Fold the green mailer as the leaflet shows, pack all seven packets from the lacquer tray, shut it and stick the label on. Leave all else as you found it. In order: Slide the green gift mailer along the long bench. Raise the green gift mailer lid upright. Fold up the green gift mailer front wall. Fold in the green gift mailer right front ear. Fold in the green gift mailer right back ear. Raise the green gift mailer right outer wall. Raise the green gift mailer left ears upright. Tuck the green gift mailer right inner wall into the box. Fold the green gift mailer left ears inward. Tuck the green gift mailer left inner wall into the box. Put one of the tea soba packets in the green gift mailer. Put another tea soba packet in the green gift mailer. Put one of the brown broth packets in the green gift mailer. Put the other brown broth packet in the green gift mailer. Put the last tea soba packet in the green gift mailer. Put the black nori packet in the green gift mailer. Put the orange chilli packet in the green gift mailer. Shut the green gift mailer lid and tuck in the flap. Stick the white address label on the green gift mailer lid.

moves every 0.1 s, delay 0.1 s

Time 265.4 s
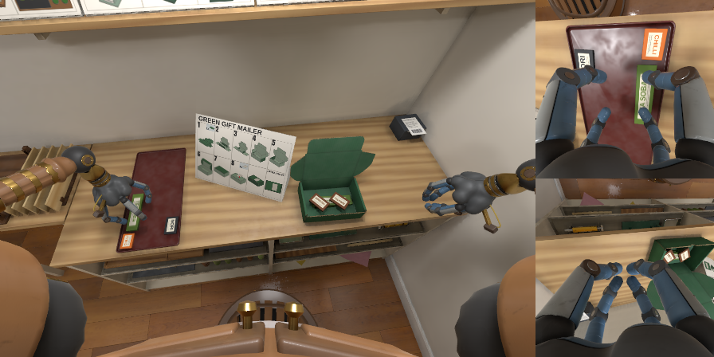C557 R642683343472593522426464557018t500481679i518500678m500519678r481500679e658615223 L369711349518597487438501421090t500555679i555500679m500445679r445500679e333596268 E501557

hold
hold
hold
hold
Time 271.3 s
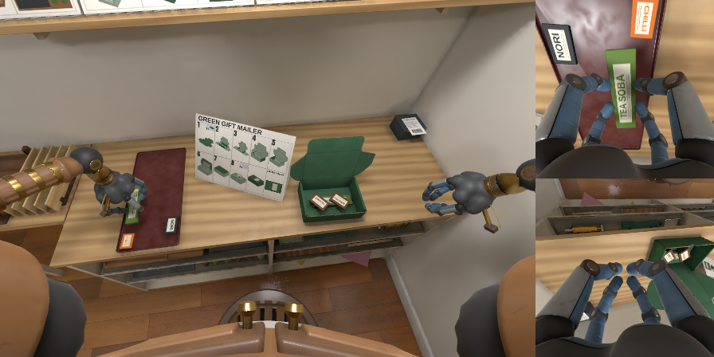C557 R642683343472593522426464557018t500481679i518500678m500519678r481500679e658614223 L365710357500600500439500421054t500537677i540495677m505463676r464505676e333593269 E501557

L528498497500493500500
L539498496500489500500t501482492m486522490r522481489
L545497495500487500500
L549496495500486500500t501482491i472521485m485522489r522480488e508514514
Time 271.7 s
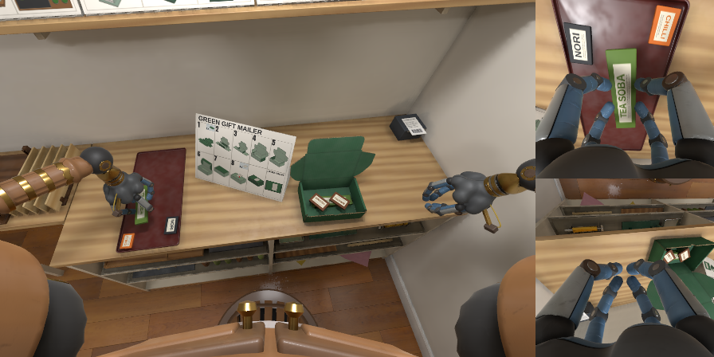C557 R642683343472593522426464557018t500481679i518500678m500519678r481500679e658614223 L378710356500600500450500414054t500537677i540495677m505463676r464504676e334597271 E501557

L553495496500484500500e509516515
L557495495500482500500t501482491m484523489r522480488e513522517
L562495494500481500500e516526520
L565496494500480500500
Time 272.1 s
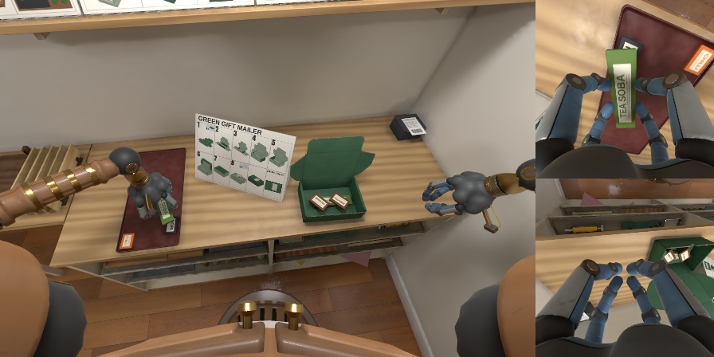C557 R642683343472593522426464557018t500481679i518500678m500519678r481500679e657615223 L402708354500600500473500404054t500537677i540495677m505463676r464504676e340607278 E501557

L568496494500479500500t501482492m482523489
L572496493500478500500t501482492
L574495492500478500500t501482491e537538530
L576496493500478500500t501482491m481523488e543538532
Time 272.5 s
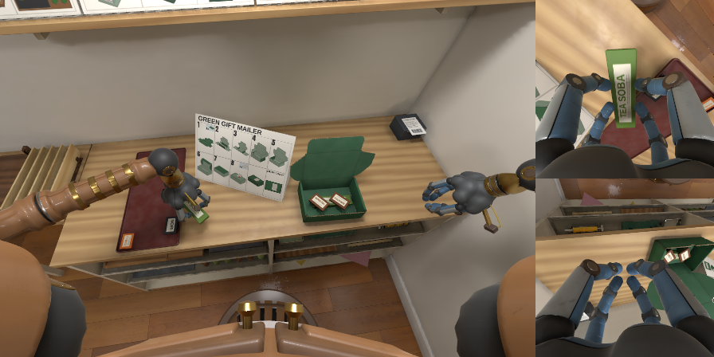C557 R642683343472593522426464557018t500481679i518500678m500519678r481500679e657614223 L432706351499600500506500400054t500537677i540495677m505463676r464504676e353623290 E501557

L576498495501478500500t501482491e550540531
L576497496501479500500t501482491m480523488r523480488e556539530
L576495497501480499500t502482491e560535529
L573495496500482499500t502482491e561530526
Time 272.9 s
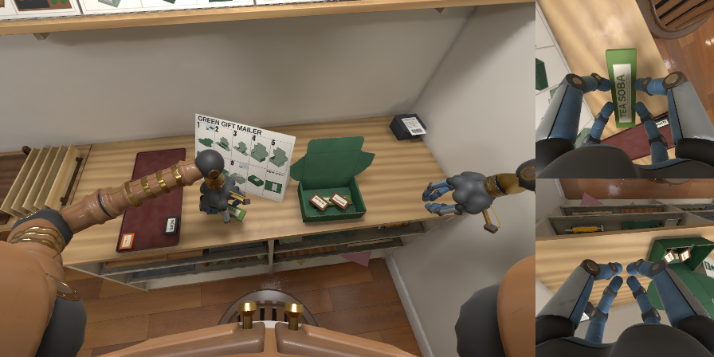C557 R642683343472593522426464557018t500481679i518500678m500519678r481500679e657614223 L466704349499600500538500407054t500537677i540495677m505463676r464504676e377639303 E501557

L569496496500483499500t502482492m479523488e561525522
L563497497501485500500t502482492e558519520
L560497498501487500500t502482491e555514518
L558497501502488499500t502482491e553508518
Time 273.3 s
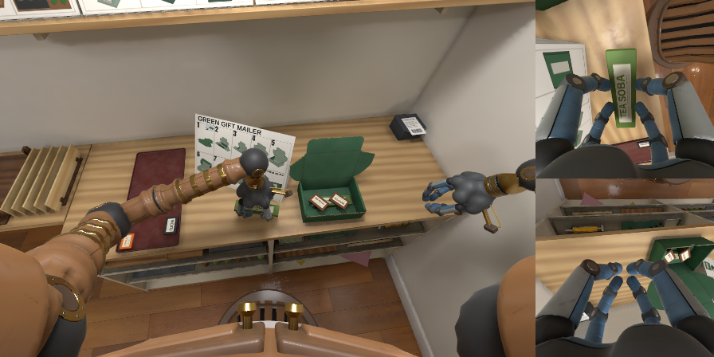C557 R641683343472593522426464558018t500481679i518500678m500519678r481500679e657614223 L495703348499600499559500420054t500537677i539495677m504463676r464504676e403648312 E501557

L556498504502490499500t502482491e548496525
L555498509501492499500t502482491e544482536
L555497516501493499500t502482491e544470543
L556496521501494498500t502482491e548471536
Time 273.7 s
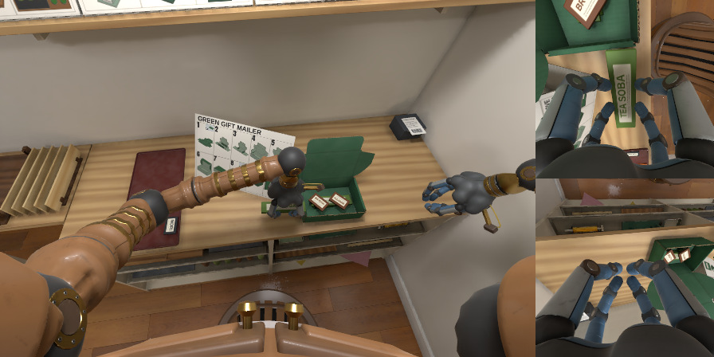C557 R641683343472593522426464558018t500481679i518500678m500519678r481500679e657614223 L520702350498600499571501430054t500537677i539495677m504463676r464504676e424642327 E501557

L558495523501495498500t502482491e554477525
L560497524501496498500t502482491e559480517
L562502523t502482491r522480488e563479512
L557512521t502482491e560485503
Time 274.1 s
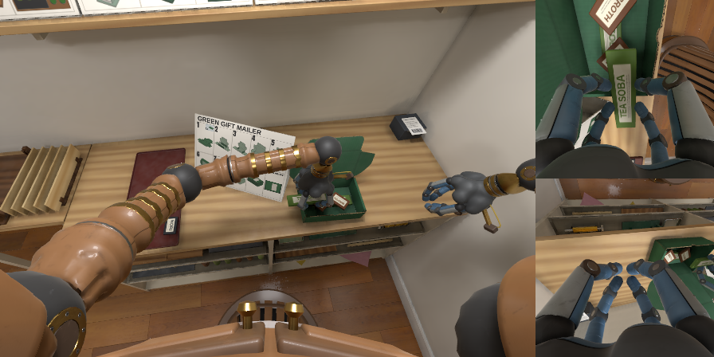C557 R641683343472593522426464558018t500481679i518500678m500519678r481500679e656614222 L546702360498600498576501435054t500537677i539495677m504463676r464504676e450632335 E501557

L543527516502500498500t502482491
L525534511t502482492
L509526507t502482492
L500513503t502482492
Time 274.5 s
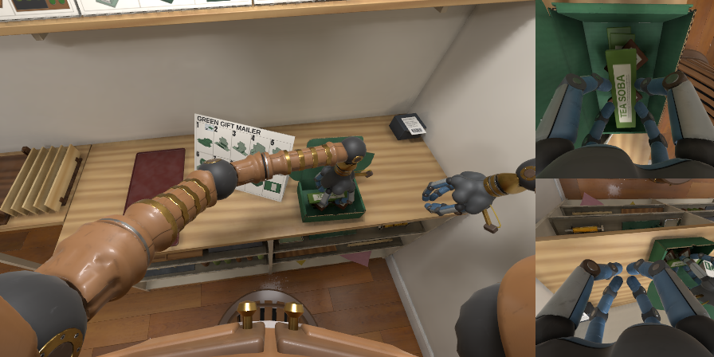C557 R641683343472593522426464558018t500481679i518500678m500519678r481500679e656614222 L562713365497600498577501436054t500537677i539495677m504463676r464504676e465631332 E501557

L498504502t502482491
Lt502482491
Lt502482491
L499498500501500499500t502482492
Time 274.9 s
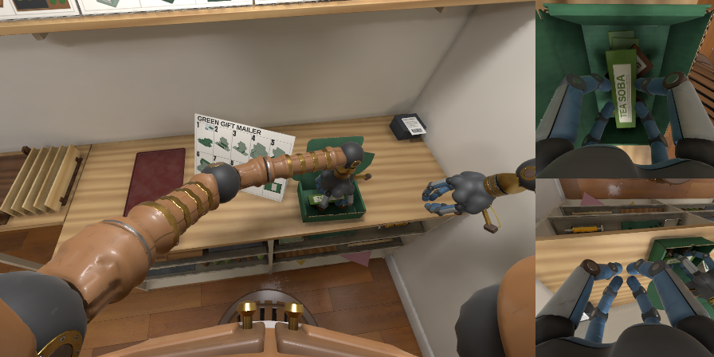C557 R641683343472593522426464557018t500481679i518500678m500519678r481500679e656614222 L563717366499600500576500435054t500537677i539495677m504463676r464504676e466632331 E501557

Lt502482492
Lt502482492
Lt502482491
Lt502482491
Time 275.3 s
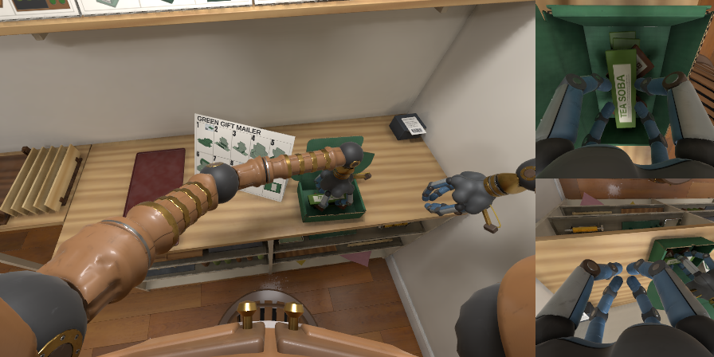C557 R641683343472593522426464557018t500481679i518500678m500519678r481500679e656614222 L563717366500600500576500435054t500537677i539495677m504463676r464504676e465632331 E501557

L498499499t502482491
Lt502482492
Lt502482492
Lt502482492
Lt502482492
Lt502485493i474513488m488522490r521488490
Lt501493497i489507496m493509497r509493497
Lt500501500i500501500m500499500r500499500
Lt500501500i501501500r499499500
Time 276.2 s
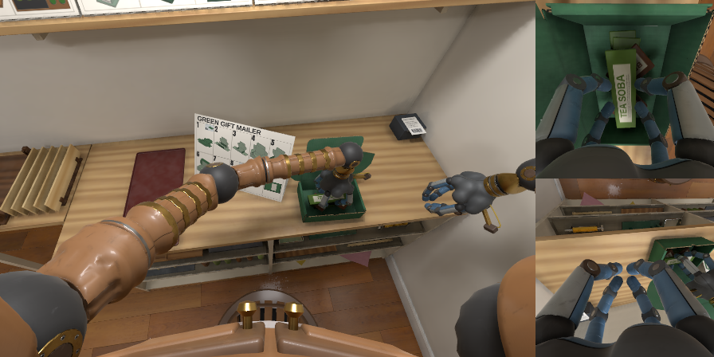C557 R641683343472593522426464557018t500481679i518500678m500519678r481500679e656614222 L563717366500600500576500435055t500537677i540494677m505463677r463505677e465633331 E501557

Lt500502500i501501500m499498500r498499500
Lt500502500i501502500m498498500r497499500
Lt500505500i504502500m498496500r495498500
Lt500513501i512504500m497487501r486496501
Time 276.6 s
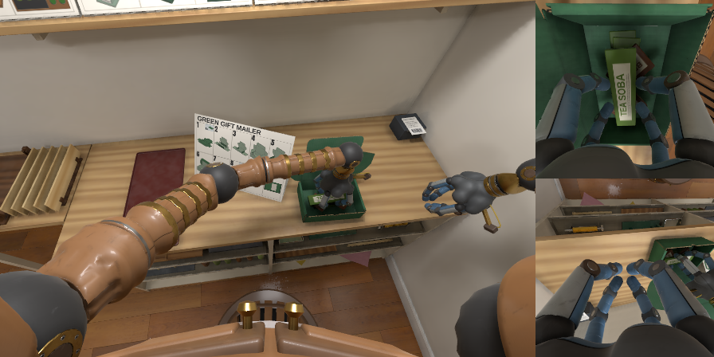C557 R641683343472593522426464557018t500481679i518500678m500519678r481500679e656614222 L563717366500600500576500435063t500541677i543494678m504459677r460505677e465633331 E501557

Lt500514501i514505501m497486502r486496502
Li509504501
Li503502501m498495501
Lr498499500
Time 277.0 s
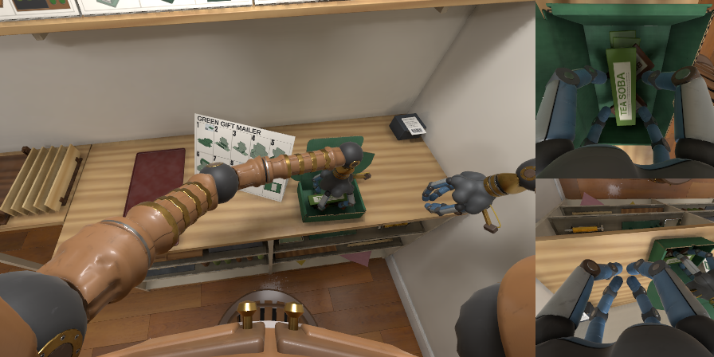C557 R641683343472593522426464557018t500481679i518500678m500519678r481500679e656614222 L563717366500600500576500435090t500555678i555499679m501446679r446501679e465633331 E501557

hold
Lr499499500
hold
L498492499i500501500
L498483499
L494472494
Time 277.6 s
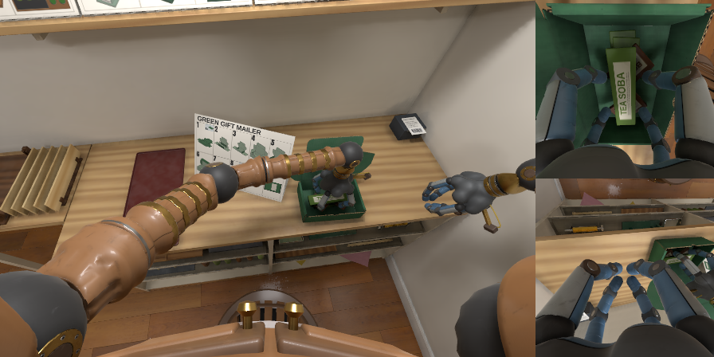C557 R641683343472593522426464557018t500481679i518500678m500519678r481500679e656614222 L562715366500600500576500435090t500555678i555500679m500446679r446500678e464632332 E501557

L488464487e486495508
L469468483e469502506
L448479482e452512499
L436490482499501501500e444518492
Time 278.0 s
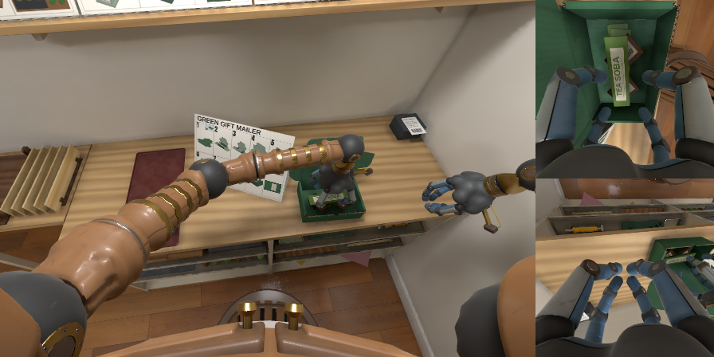C557 R641683343472593522426464557018t500481679i518500678m500519678r481500679e656614222 L553702361500600501576501435090t500555678i555500679m500446679r446500678e447635333 E501557

L434496483498502501500e445517487
L435500482498505503500e448514485
L437503478498509504500e451510485
L437506479497511505500e451506485
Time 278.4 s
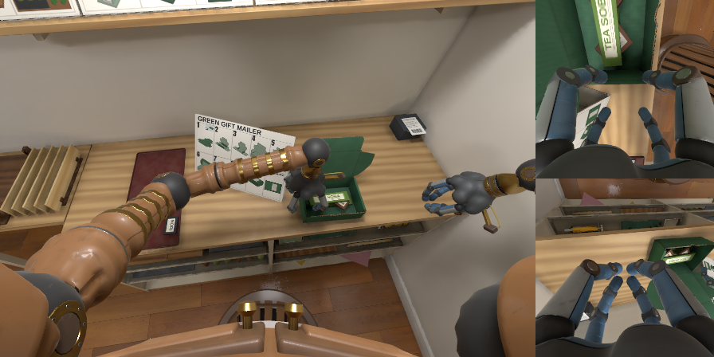C557 R641683343472593522426464557018t500481679i518500678m500519678r481500679e657615222 L526700353500600501572501431090t500555678i555500679m500446679r446500678e423642326 E501557

L435506484497512505500e451501486
L433505489497512505500e450496486
L432503493497511505500e450491487
L431502495497511505500e449486487
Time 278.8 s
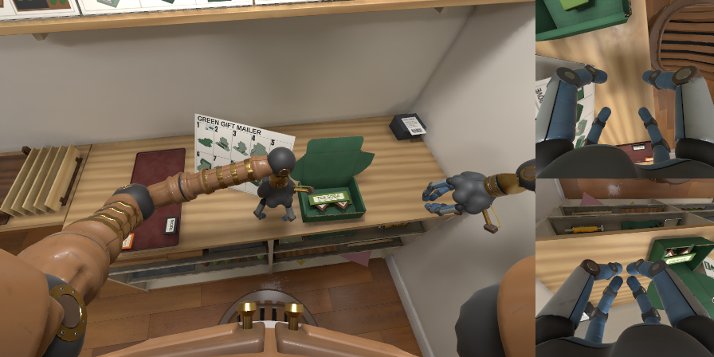C557 R641683343472593523426464557018t500481679i518500678m500519678r481500679e656614223 L502702348495600499561502420090t500555678i555500679m500446679r446500678e405642320 E501557

L431502494497512504500e448483485
L429502494497512504500e448479482
L428503494497512505500e448476480
L428503495498512505500e450472479
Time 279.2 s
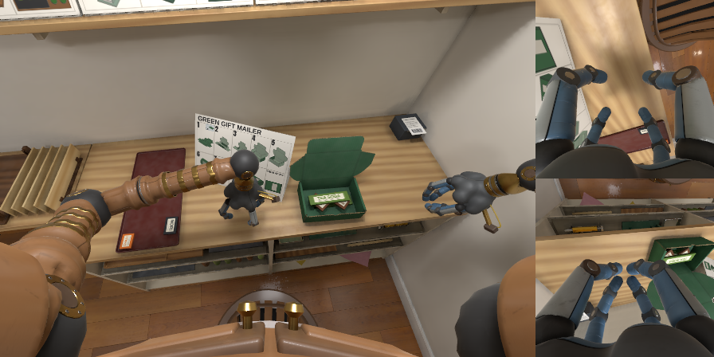C557 R641683343472593522426464557018t500481679i518500678m500519678r481500679e657614223 L468703345489599498543503410090t500555678i555500679m500446679r446500678e375633310 E501557

L428501496498511504500e452470477
L430500496497511504500e455468476
L432501494497511504500e459468475
L434501493498510503500e462468472
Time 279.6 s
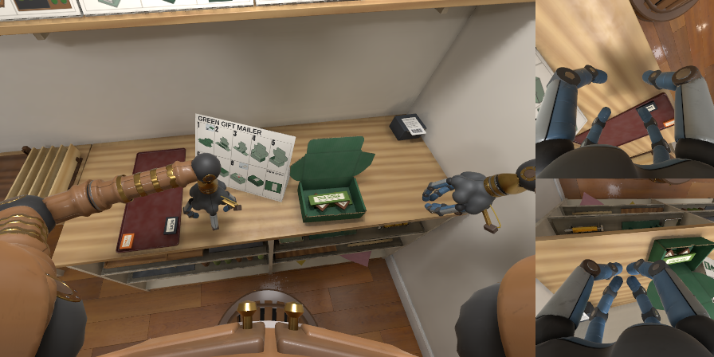C557 R642683343472593523426464557018t500481679i518500678m500519678r481500679e657615223 L438704344483599498526502404090t500555678i555500679m500446679r446500678e355619298 E501557

L435501494498509503500e466469471
L437502496499508503500e471469473
L441503497499507502500
L446504498499506502500
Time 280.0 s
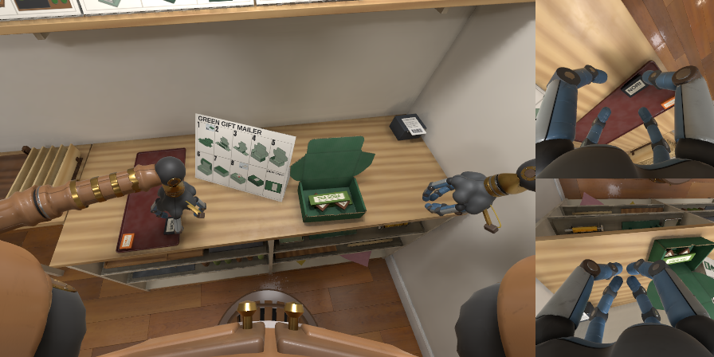C557 R642683343472593523426464557018t500481679i518500678m500519678r481500679e657614223 L410705342479598499513501401090t500555678i555500679m500446679r446500678e341605285 E501557

L451506498499505502500
L459510497
L467514497e493493485
L480511497500500500500
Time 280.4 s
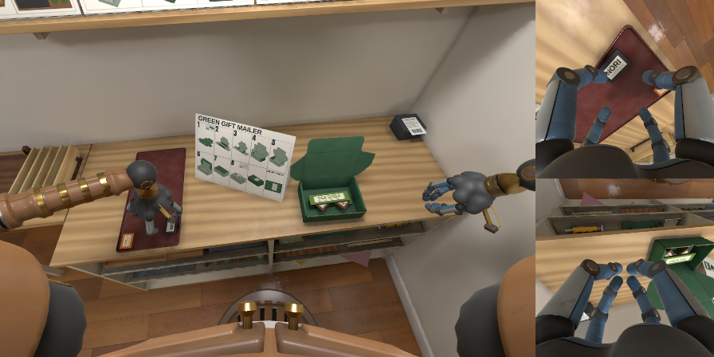C557 R642683343472593522426464557018t500481679i518500678m500519678r481500679e657614223 L392708342477597499507500400090t500555678i555500679m500446679r446500678e337600278 E501557

L492504499
hold
hold
L500500499
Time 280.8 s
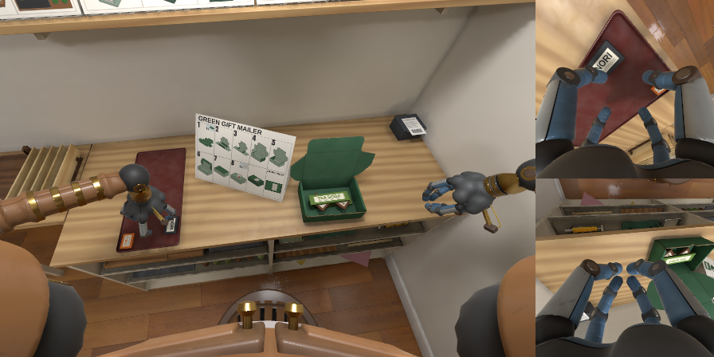C557 R642683343472593522426464557018t500481679i518500678m500519678r481500679e657614223 L387711341478597498507500400090t500555678i555500679m500446679r446500678e336600275 E501557

hold
hold
L501500499
hold
L500500499
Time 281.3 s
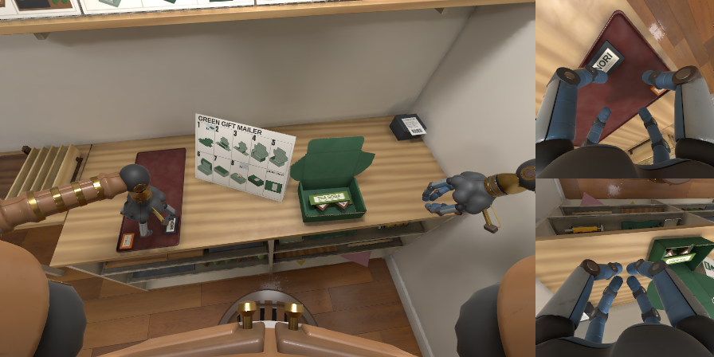C557 R642683343472593522426464557018t500481679i518500678m500519678r481500679e657614223 L388711341477597499507500400090t500555678i555500679m500446679r446500678e336600276 E501557

hold
hold
L499518499
L498533498500499500500
L498528498
